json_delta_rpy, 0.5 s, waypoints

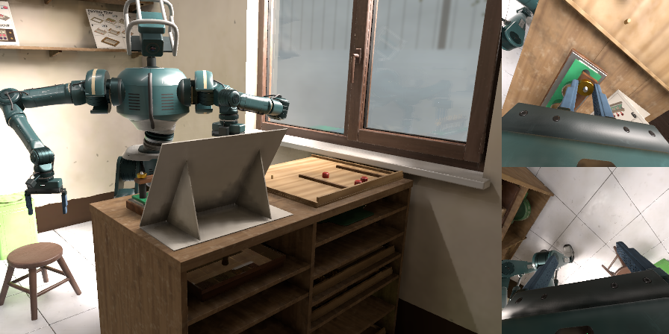R 281 -381 683, 0 0 -100, 0 -100 0, 110. L 396 284 906, 0 -1 -100, 56 83 0, 27. Base. Camera 1866 144 1244, -96 14 -25, 15 99 2

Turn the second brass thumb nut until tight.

{"right": {"position": {"x": -0.1, "y": 0.1, "z": 0.1}}, "left": {"position": {"x": -0.5, "y": 0.9, "z": -0.3}, "rotation": {"roll": 0.0, "pitch": 0.0, "yaw": 0.7}, "grip": 0.38}}
